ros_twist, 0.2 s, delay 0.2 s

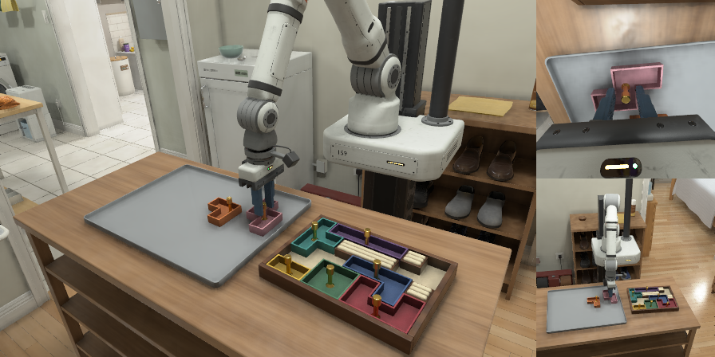R 505 -82 903, 0 -1 -100, 100 -1 0, 32. Base. Camera 1131 409 1378, -71 -54 -45, -58 81 -6

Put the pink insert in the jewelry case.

twist: {linear: {x: 0.000, y: 0.000, z: 0.000}, angular: {x: 0.00, y: 0.00, z: 0.02}}
gripper: {position: 0.006}
cmd_vel: {linear: {x: 0.000, y: 0.000}, angular: {z: 0.00}}
